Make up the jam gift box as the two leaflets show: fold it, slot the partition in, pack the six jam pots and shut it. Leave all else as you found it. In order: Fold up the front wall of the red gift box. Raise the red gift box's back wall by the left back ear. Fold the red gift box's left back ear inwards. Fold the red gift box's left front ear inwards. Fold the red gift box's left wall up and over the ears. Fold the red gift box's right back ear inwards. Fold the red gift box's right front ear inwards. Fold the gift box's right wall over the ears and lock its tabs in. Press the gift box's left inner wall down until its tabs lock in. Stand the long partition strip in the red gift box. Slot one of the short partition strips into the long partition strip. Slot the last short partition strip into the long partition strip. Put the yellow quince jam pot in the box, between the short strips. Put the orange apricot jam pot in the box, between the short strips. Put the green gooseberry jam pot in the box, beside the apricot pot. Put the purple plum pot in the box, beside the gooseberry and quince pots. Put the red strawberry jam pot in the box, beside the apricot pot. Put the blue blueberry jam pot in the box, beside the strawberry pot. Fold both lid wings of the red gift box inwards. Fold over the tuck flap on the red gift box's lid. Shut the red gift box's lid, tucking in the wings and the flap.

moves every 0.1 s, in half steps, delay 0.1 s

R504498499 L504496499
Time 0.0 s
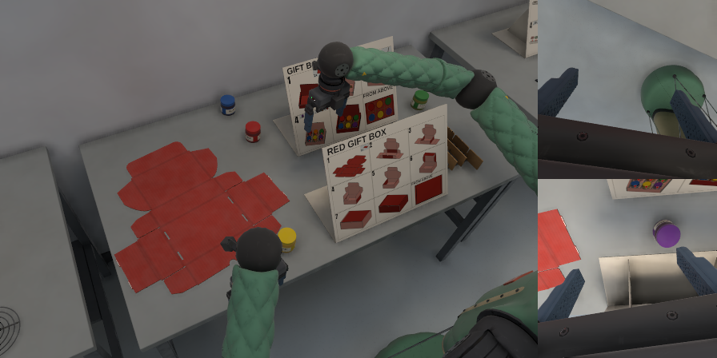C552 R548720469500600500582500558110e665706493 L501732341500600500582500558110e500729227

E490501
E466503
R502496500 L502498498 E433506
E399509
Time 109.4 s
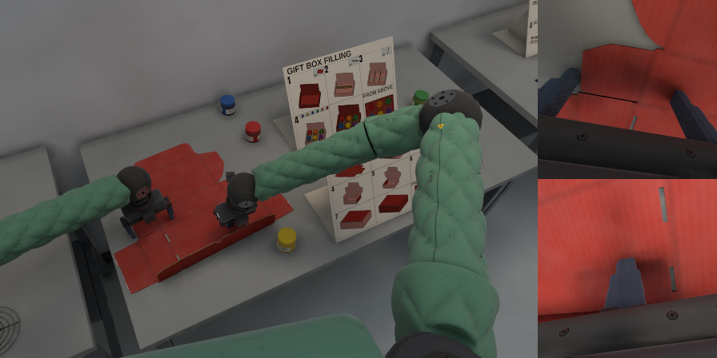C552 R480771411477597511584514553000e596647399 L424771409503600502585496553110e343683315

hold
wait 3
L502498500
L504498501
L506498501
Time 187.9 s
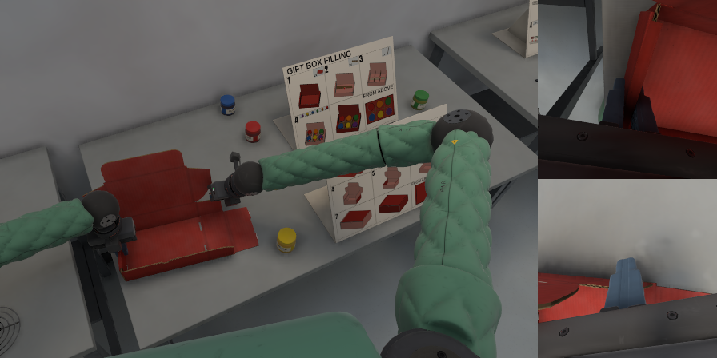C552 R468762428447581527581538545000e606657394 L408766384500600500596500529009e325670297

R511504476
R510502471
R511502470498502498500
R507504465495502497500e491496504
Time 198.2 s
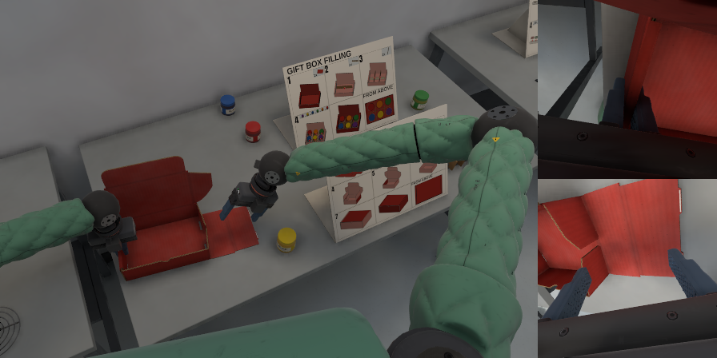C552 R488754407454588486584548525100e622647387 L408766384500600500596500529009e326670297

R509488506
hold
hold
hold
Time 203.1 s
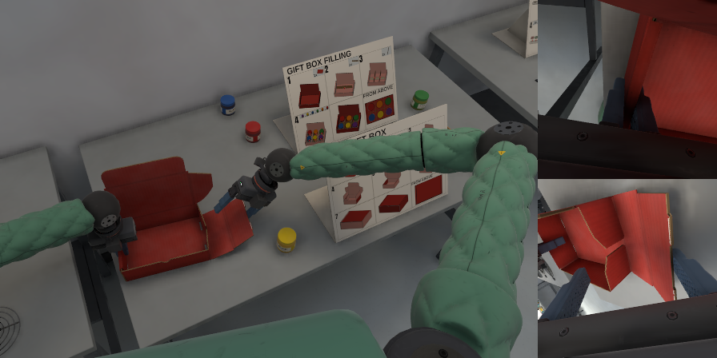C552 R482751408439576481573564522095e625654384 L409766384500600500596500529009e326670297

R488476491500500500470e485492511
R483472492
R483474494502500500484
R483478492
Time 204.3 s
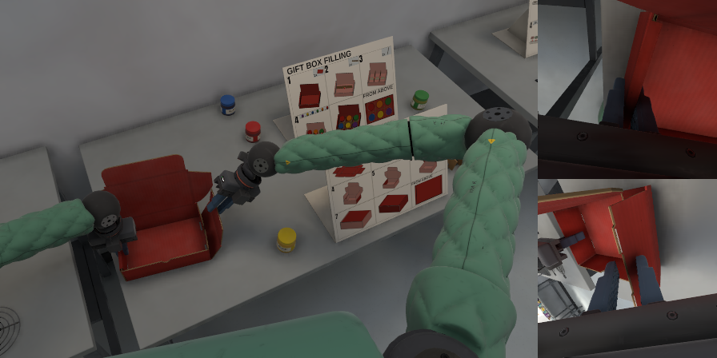C552 R469740404439577481573564522022e617649389 L409766384499600500596501529009e326670298

R462490486
R464498486
R462494488500500500503
R462498486501500496500e452496523
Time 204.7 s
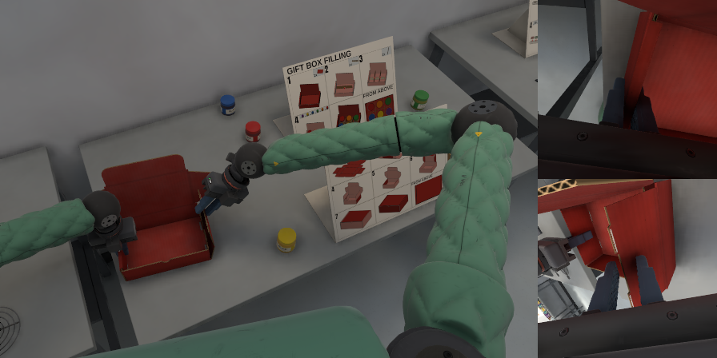C552 R462739401439577481573564522022e610648393 L408766384499600500596501529009e326669298

R464500486504500493500
R468506487504500493495
R472508488504500491500
R476512489504500489500
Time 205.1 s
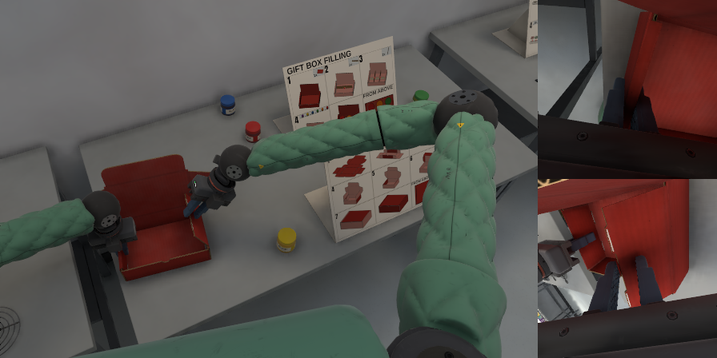C552 R455741399443581482577559523021e601645397 L408766384499600500596501529009e326669298

R477514491504500489500e443490521
R479516492503500486500
R481518492503500486500
R483520492505500485500
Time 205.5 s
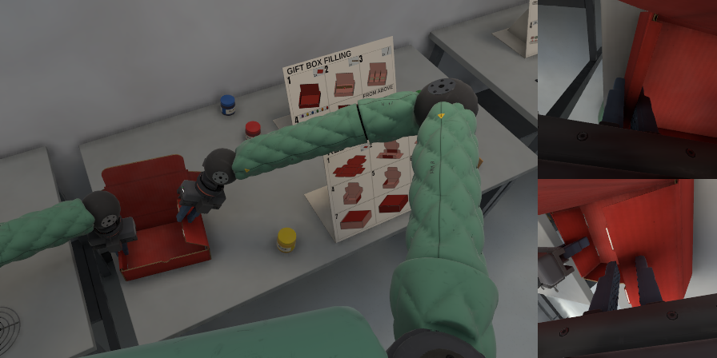C552 R450745398451586485582551525021e590641401 L408766384499600500596501529009e326670298

R487522493506500483500
R491522494506500483500
R493522494506500483500
R495522495506500483500e440494512
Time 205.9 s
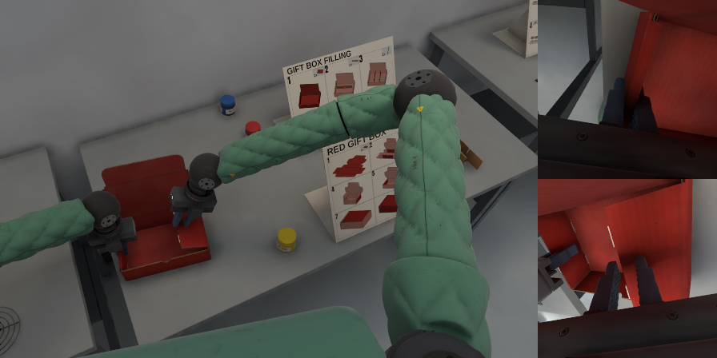C552 R448750397463592489588539527020e580638403 L408766384500600500596500529009e326670298

R497522495506500483500
R499520496506500483500
R501516496503500484500
R503510496502500490500
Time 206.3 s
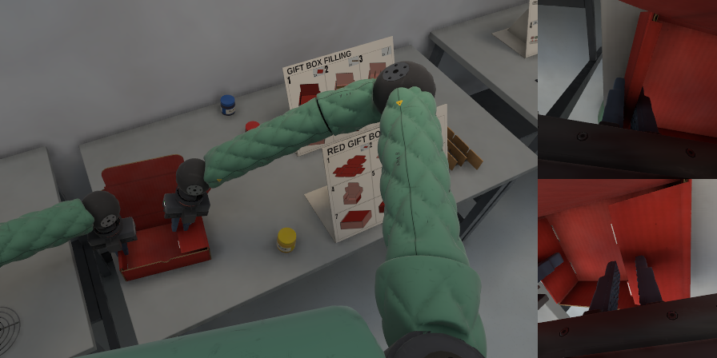C552 R447754397474596492592527528020e570636405 L408766384500600500596500529009e326670298

R503508496501500494500 L501504496
hold
hold
hold
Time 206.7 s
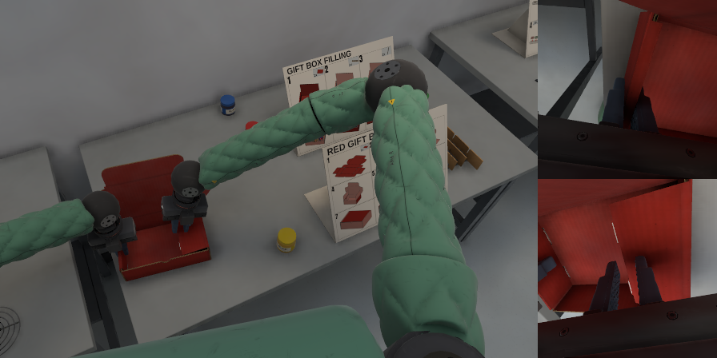C552 R448755397477597493593524528020e568635405 L408766384500600500596500529009e326670298

R500492498500500502540
R500486498499500506530
R502478498498500508500
R506474499498500510486
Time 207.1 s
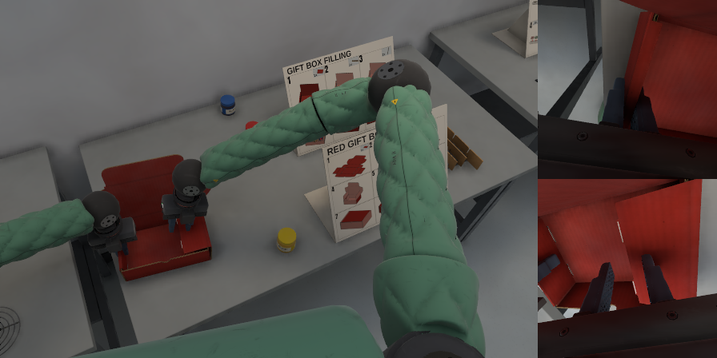C552 R447753397474596492592528528050e571635405 L408766384500600500596500529009e326670298

R508468502495500513500
R510460502494500517494
R514454501494500519500
R520450502494500521513
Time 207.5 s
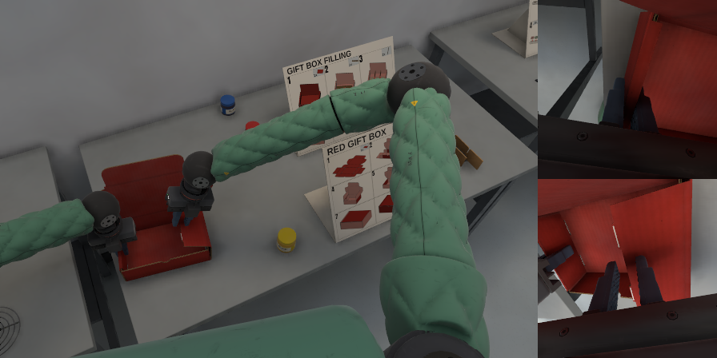C552 R449745397463592488588539527024e582636403 L408766384500600500596500529009e326670297

R525450505493500521500
R529450508493500521516
R531452509494500519500
R533460509494500519525
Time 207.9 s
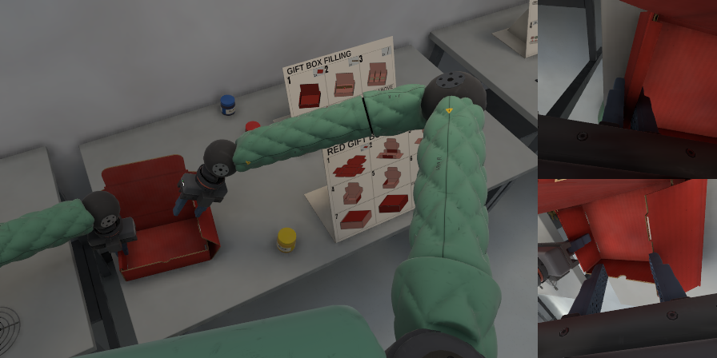C552 R455734399449585484581553525051e599638398 L408766384500600500596500529009e326670297

R539474508494500519500
R545488511494500519531
R545500511494500519500
R543512511494500519511
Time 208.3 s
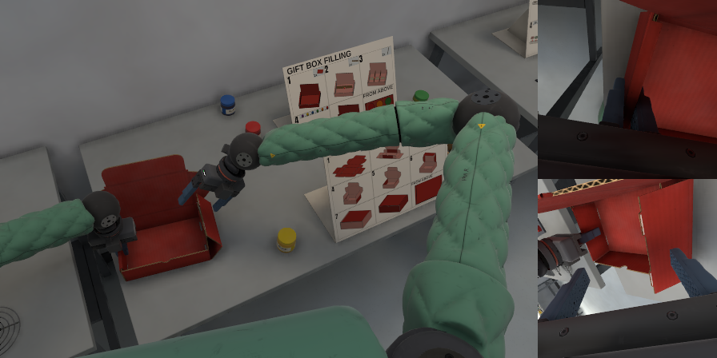C552 R464732402438576481573565522102e615645391 L408766384499600500596501529009e326670297

R527522508497500514500e528544483
R514532503498500508500
R502530498
R500526498500500502503
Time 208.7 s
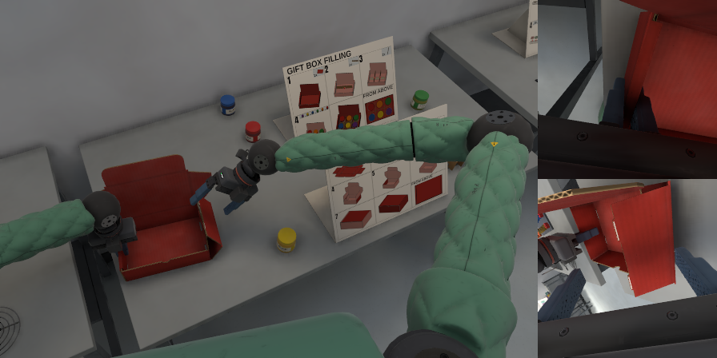C552 R469738404433571479568570521107e620652388 L409766384499600500596501529009e325671297

R500522498
R502514498
hold
hold
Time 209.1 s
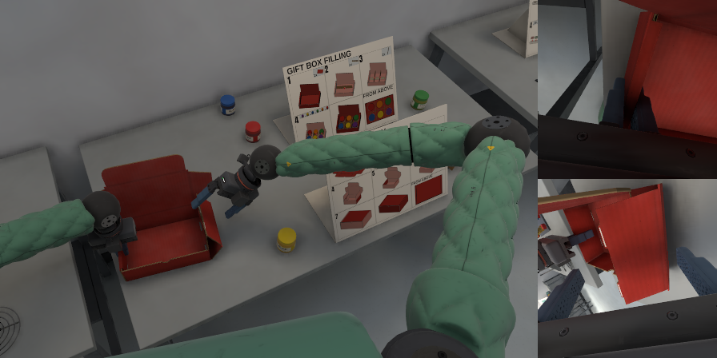C552 R469742404433571479568571521110e620654387 L409766384499600500596501529009e325671297

hold
R497506495
R495516495
R491524494e478518510
R487526493
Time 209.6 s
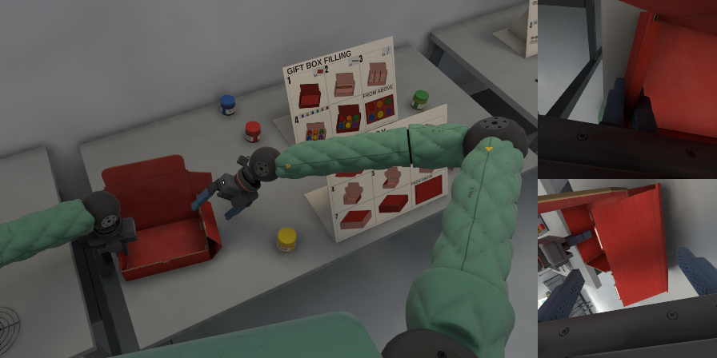C552 R468744403433571479568571521110e618656388 L409766384499600500596501529009e326671297

R482526490
R478524489
R473514490
R473504490500500500496
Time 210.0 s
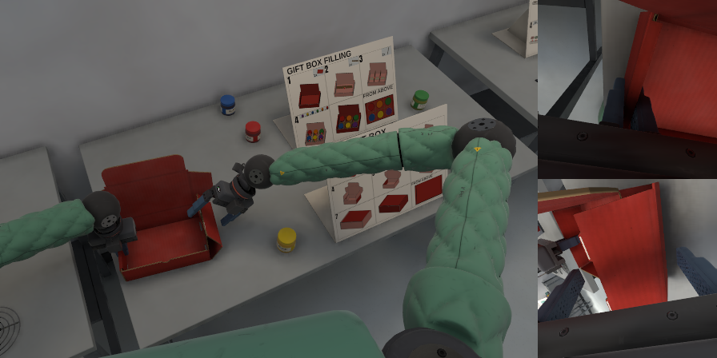C552 R464750402433571479568571521110e613658390 L409766384499600500596501529009e326670297

R476498489e468506514
R477496491500500500492
R481496492
R483498492500500500492
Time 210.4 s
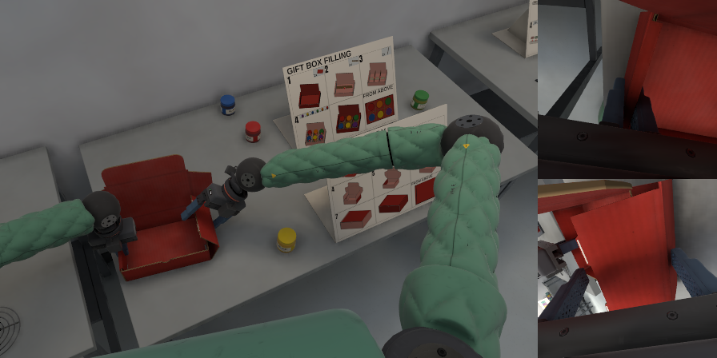C552 R459750400433571479568571520098e609658393 L409766384499600500596501529009e326670297

R487500493
R491500496500500500492
R496502497
R500504498502500500482
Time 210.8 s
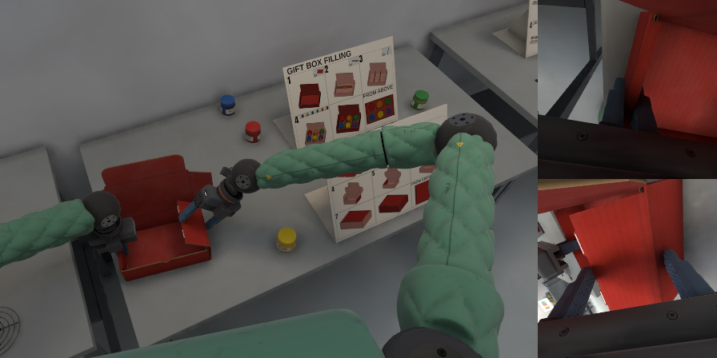C552 R457751400433571479568571520083e607658393 L409766384499600500596501529009e326670297

R505508497503500495500
R505510497504500489497e470482516
R502512498506500481500
R497508497508500473500
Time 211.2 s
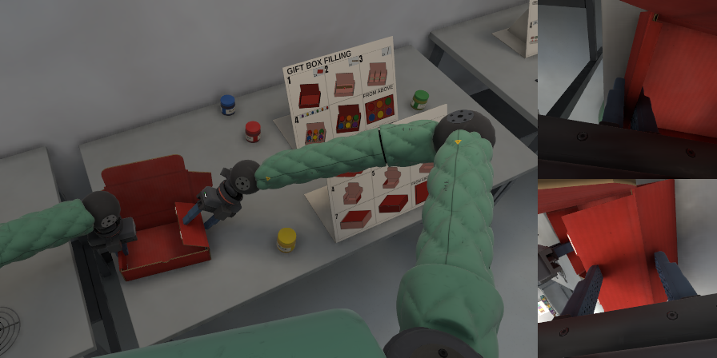C552 R458754400437575480572566522063e603653396 L408766384499600500596501529009e325671297

R495506497509500469500
R495506497509500469497
R498506498511500470500
R498504498511500470500e422460522
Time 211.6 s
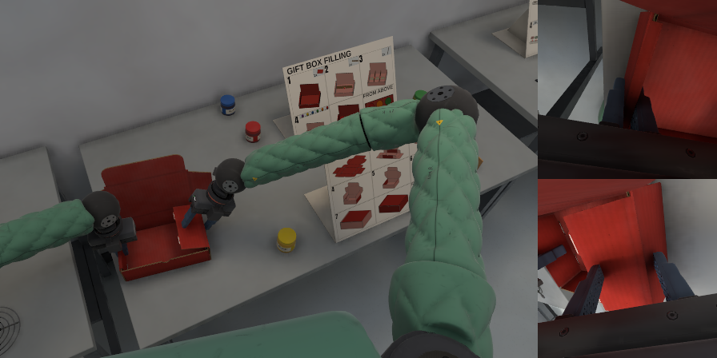C552 R457755400455588485584548525060e590642401 L408766384499600500596501529009e326671297

R498506498510500471497
R500508498508500473495
R502510498507500475500
R502510498507500477500
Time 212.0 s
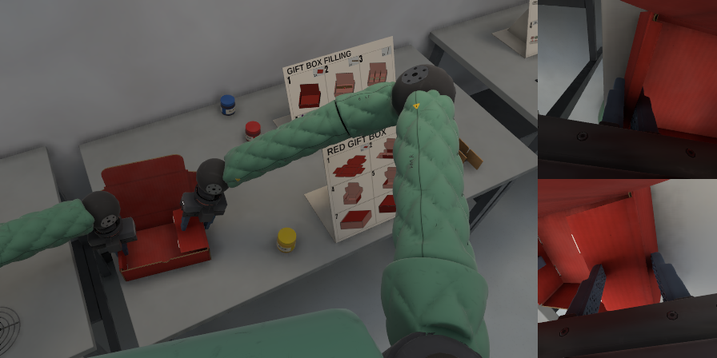C552 R457757400474596492592528528055e577635404 L408766384499600500596501529009e326670298

R502508498506500481500
R504510499505500485494e466514505
R506512499504500489500
R505512497502500490495
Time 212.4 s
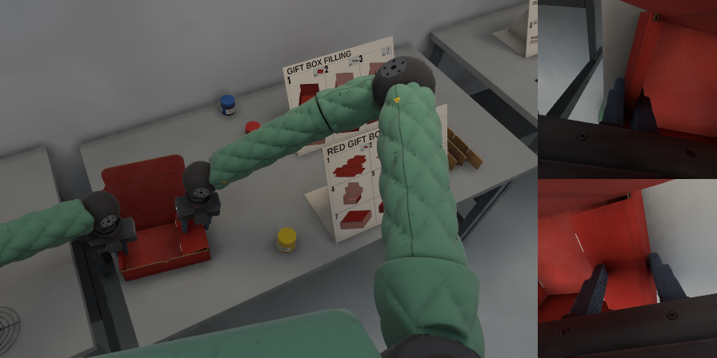C552 R458760400486599496595514529049e570634405 L408766384500600500596500529009e325671297

R504508499502500490500
R504512499504500491494
R506514499504500493500
R504514499501500494492
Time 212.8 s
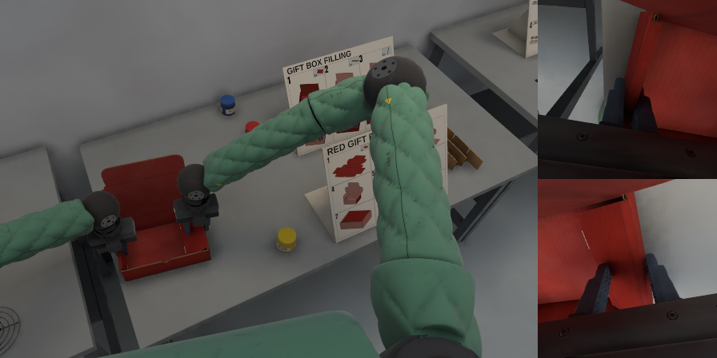C552 R459761400493600498595507529040e565633405 L408766384499600500596500529009e326671297

R506512499501500496494e491526502
R504510499500500498493e500534502
R506512499500500498500 Le508510510
R511512498501500496489
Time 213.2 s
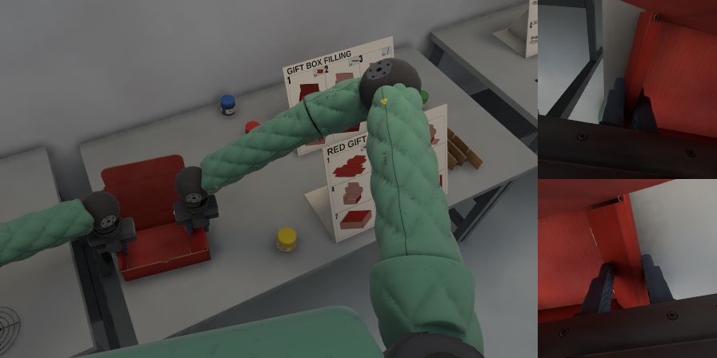C552 R459763401496600499596504529034e565637406 L408766384499600500596500529009e326670298

R509506498
R504504499500500500494
R506506499500500498500
R509506498500500498490
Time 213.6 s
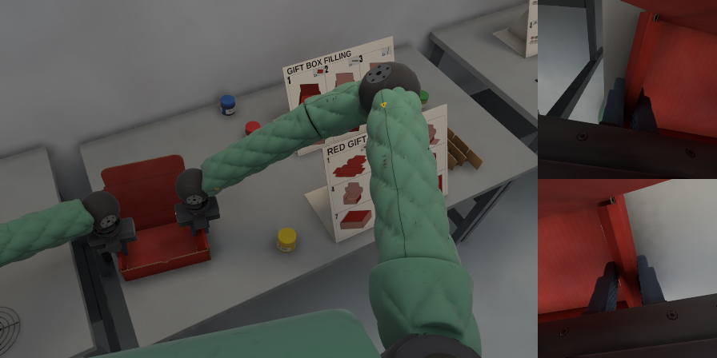C552 R460765401498600499596502529023e565637406 L408766384500600500596500529009e326670297

R510508500500500498500
R510508500500500498490
R512508501
R512508501
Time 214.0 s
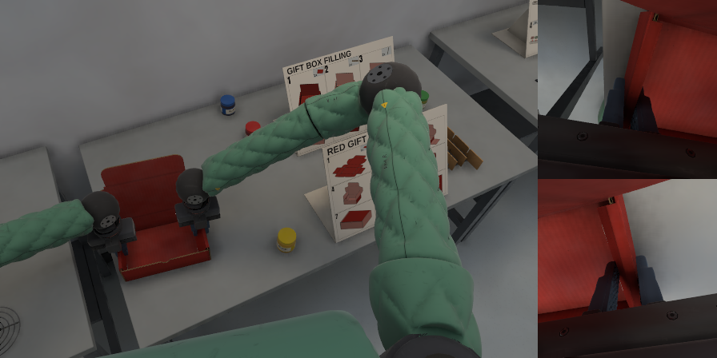C552 R461765401497600499596503529021e566637406 L408766384500600500596500529009e326670297

R512508501501500494500
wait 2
R512506501
hold
R512504501
R510502500 L498504498
R510500500
hold
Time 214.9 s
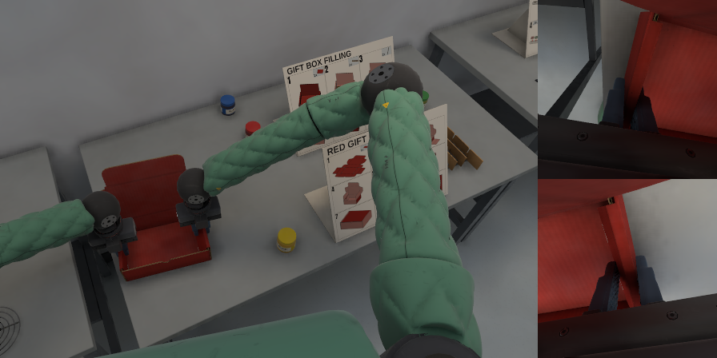C552 R461765401498600499596502529021e566637405 L409766384500600500596500529009e326670298

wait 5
R508500502
hold
hold
hold
R502500498501500496514
R498500498501500496510
R495504497
